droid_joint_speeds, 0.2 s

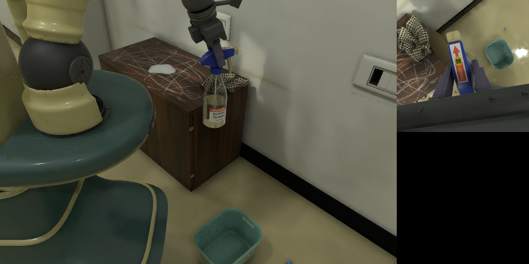R joints -65 21 -17 133 -19 9 46, 348 293 616, 31 13 -94, 38 -92 0, 32. Torso joints 330. Camera 312 -465 973, -2 78 -63, 100 2 0

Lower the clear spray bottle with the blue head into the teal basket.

[0.08, 0.45, -0.35, 0.28, 0.07, -0.70, 0.20, 1.00, 0.000]
